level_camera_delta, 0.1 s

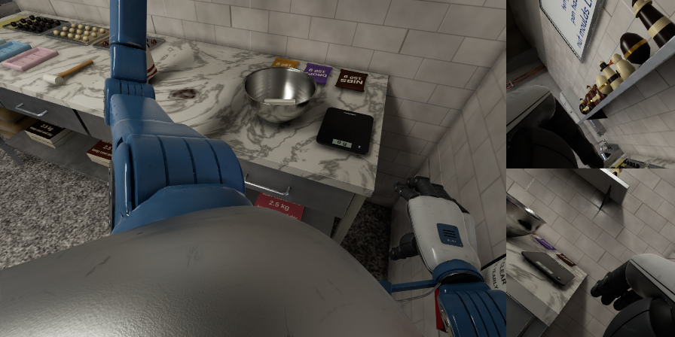R 344 534 321, 13 82 55, 18 -57 80, 136, tips 21 -15 175, 30 149 177, 6 149 178, -18 150 173, -40 147 146. L -459 152 1071, -47 70 53, 46 71 -53, 0, tips 21 -55 178, 25 -75 179, 9 -64 89, -14 -61 79, -31 -59 72. Camera 592, 0 74 67, 100 0 0

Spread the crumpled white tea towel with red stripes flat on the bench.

R500500500500500500500t500500500i500500500m500500500r500500500l500500500 L542536499495505496500t502481494i502519493m500500501r499500500l501500500
